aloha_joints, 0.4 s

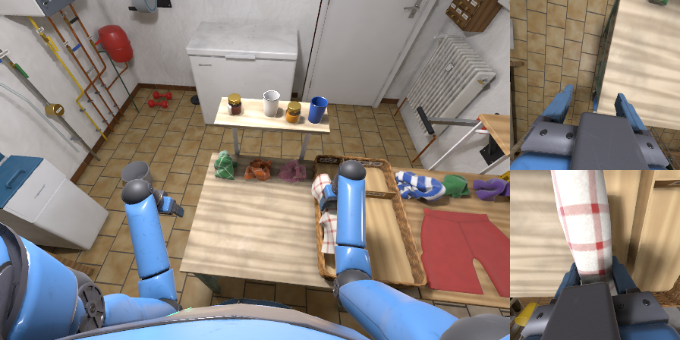R joints 4 13 92 0 -106 -13, 514 -243 148, -1 0 -100, 16 -99 -1, 57. L joints 25 -3 116 6 -102 -24, 419 353 174, 21 0 -98, 0 -100 0, 80. Torso joints 802. Base. Head 6 54. Camera 103 7 918, 58 6 -81, 10 -99 0
[0.445, -0.056, 2.031, 0.097, -1.786, -0.419, 0.85, 0.064, 0.235, 1.610, 0.004, -1.849, -0.219, 0.60, 0.802, 0.000, 0.000, 0.000, 0.100, 0.946]

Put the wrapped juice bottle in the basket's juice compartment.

[0.446, -0.057, 2.032, 0.097, -1.785, -0.421, 0.85, 0.155, 0.266, 1.560, -0.001, -1.827, -0.177, 0.51, 0.802, 0.000, 0.000, 0.000, 0.100, 0.946]
